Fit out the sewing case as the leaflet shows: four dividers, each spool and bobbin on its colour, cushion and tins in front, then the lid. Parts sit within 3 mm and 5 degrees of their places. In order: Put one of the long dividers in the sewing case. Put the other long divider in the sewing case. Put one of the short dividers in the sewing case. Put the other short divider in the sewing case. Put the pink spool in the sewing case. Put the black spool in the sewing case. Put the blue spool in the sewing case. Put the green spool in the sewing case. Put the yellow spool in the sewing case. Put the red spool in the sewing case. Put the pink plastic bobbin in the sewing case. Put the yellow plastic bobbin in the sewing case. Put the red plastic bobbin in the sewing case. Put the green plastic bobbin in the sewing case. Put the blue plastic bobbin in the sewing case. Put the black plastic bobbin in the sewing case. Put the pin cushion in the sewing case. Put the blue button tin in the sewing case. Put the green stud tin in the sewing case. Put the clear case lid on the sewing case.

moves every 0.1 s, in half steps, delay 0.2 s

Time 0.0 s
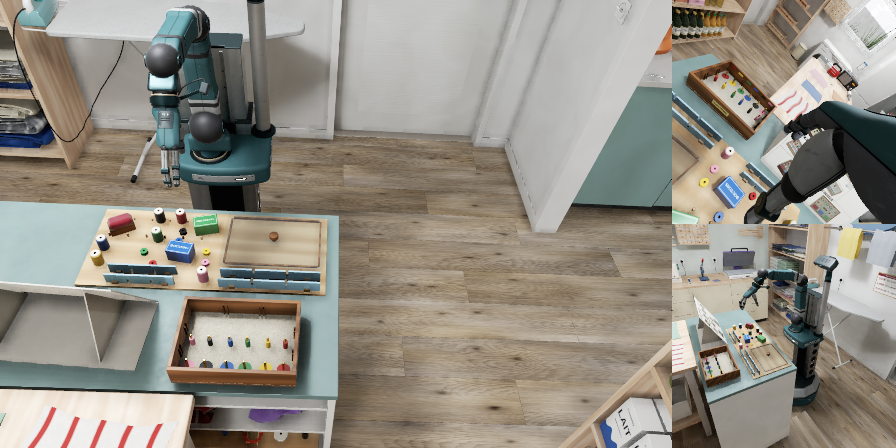C547 R417702482500600500504500400096t515488623i521606624m504606625e409672597

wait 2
R500502500e500494503
Re500486503
Re500478506
Re500472506
Re500468506
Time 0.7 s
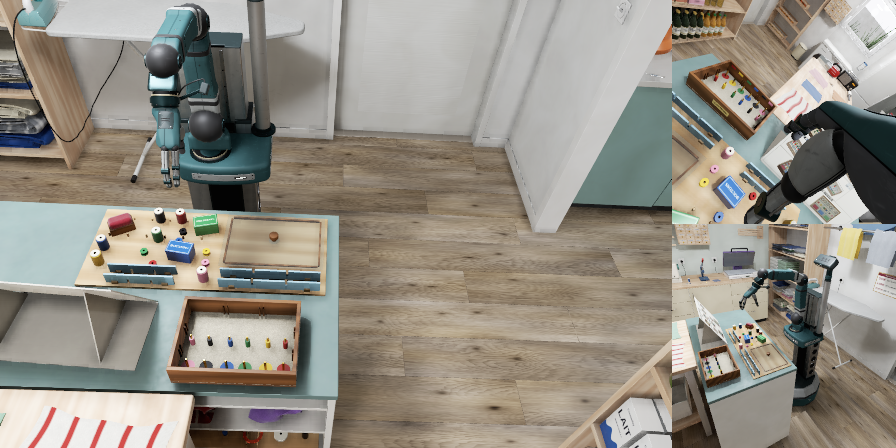C547 R417703482500600500504500400096t515488623i521606624m504606625e409669597

Re500464506
Re500460506
Re500458506
Re499458504
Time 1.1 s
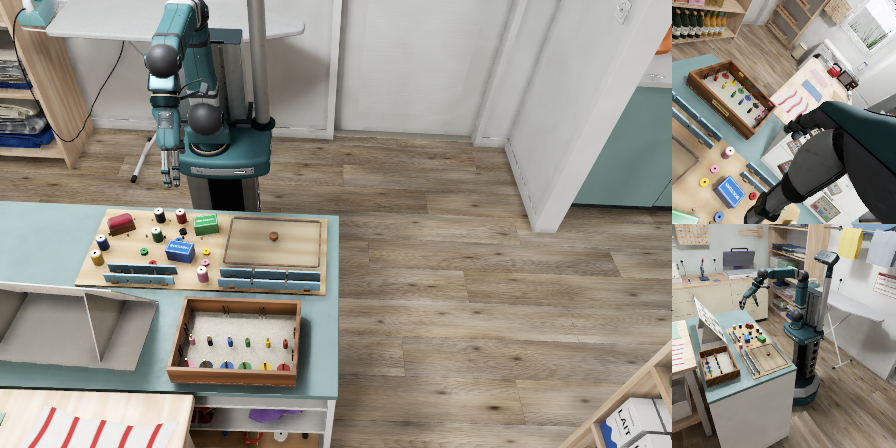C547 R417703482500600500504500400096t515488623i521606624m504606625e409662599

Re500458503
Re500458503
Re500458500
Re500460500
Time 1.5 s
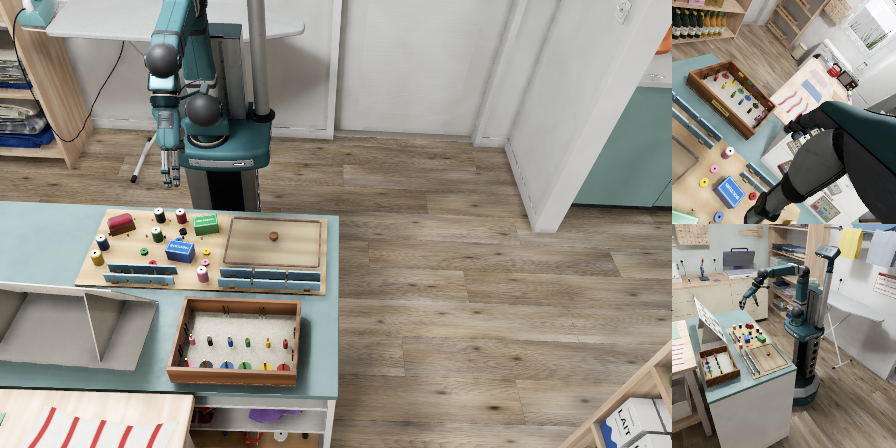C547 R417703482500600500504500400096t515488623i521606624m504606625e409653599

Re500466500
R500498500e500474500
Re500482500
hold
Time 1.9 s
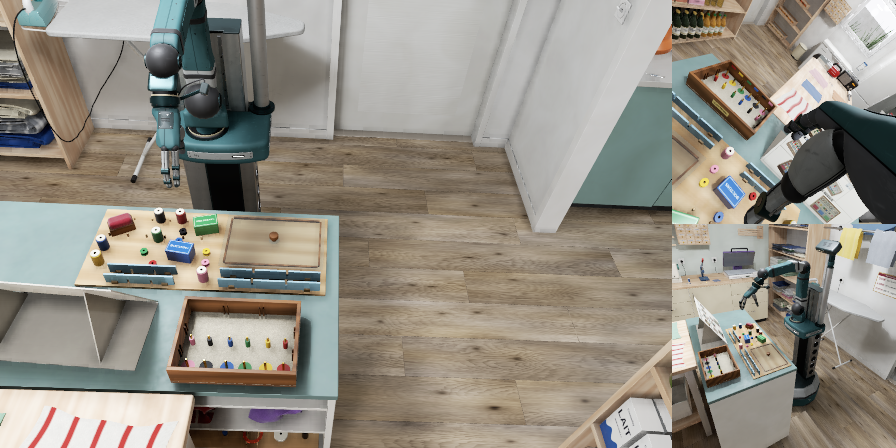C547 R417703482500600500504500400096t515488623i521606624m504606625e409646599

hold
hold
hold
hold
B500500503
